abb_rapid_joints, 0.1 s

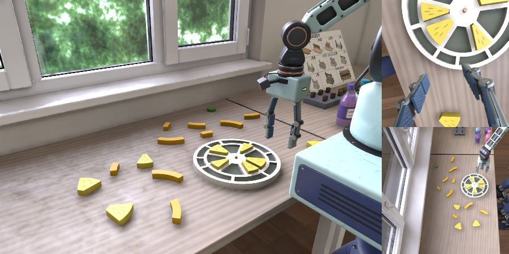R joints -99 -56 -112 135 -77 51 -50, 339 -130 87, 0 0 -100, 100 4 0, 67. Torso joints 352. Base. Camera -126 521 466, 74 -53 -42, -58 -81 0
MoveAbsJ [-99.3,-55.8,-112.5,134.9,-77.1,51.5,-49.8], vmax, fine, tool0;
g_MoveTo 66.6;
Set_torso [352.1];
Set_base [0.0,0.0,0.0];

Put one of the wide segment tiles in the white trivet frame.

MoveAbsJ [-95.9,-55.4,-113.9,133.3,-76.2,50.9,-46.9], vmax, fine, tool0;
g_MoveTo 72.1;
Set_base [0.0,0.1,0.0];
